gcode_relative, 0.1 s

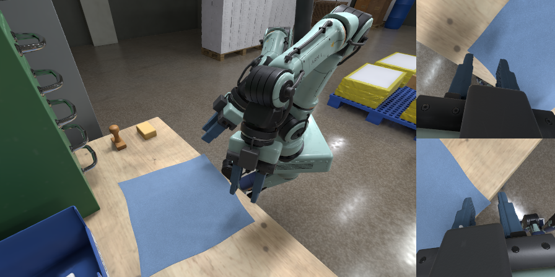R 198 339 989, 60 4 -80, 7 -100 0, 36. L 97 532 985, 8 27 -96, 93 -37 -3, 36. Camera 152 819 1354, 7 -78 -63, -99 -11 1

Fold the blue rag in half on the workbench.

T1 G91 G1 X0.5 Y4.5 Z-8.3 A-0.2 B-0.8 C0.1 S36.2
T2 G91 G1 X-1.7 Y2.4 Z-5.4 A0.6 B-0.6 C3.3 S36.5
